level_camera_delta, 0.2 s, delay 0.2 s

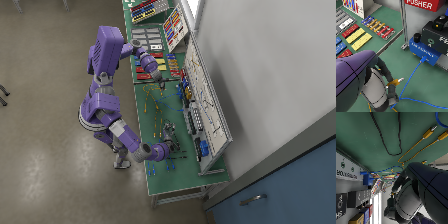R 160 1429 780, 37 -39 84, -43 73 53, 6, tips 18 32 106, 18 62 107, 6 44 74, -10 41 66. L 83 1419 1071, 15 93 -34, -19 -31 -93, 1, tips 18 -35 106, 19 -56 108, 6 -45 62, -10 -43 56. Base. Camera 1576, 7 85 52, 100 -8 0

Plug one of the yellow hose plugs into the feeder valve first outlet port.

R500500500500500500501t500499500i501501500m500500501r500500500 L548504510491471498499t501491496i501507496m500500500r500500500 B500500500
